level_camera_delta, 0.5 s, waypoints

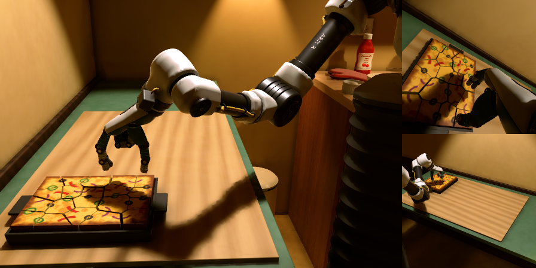R -154 336 696, 0 100 0, -98 0 21, 65, tips 15 7 125, 23 87 125, 7 87 125, -10 40 65, -22 39 58. Base. Camera 439, 0 36 93, 100 -1 0

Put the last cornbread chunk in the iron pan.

R593446514500500500501t500499500i500500500m500500500r500500500l500500500
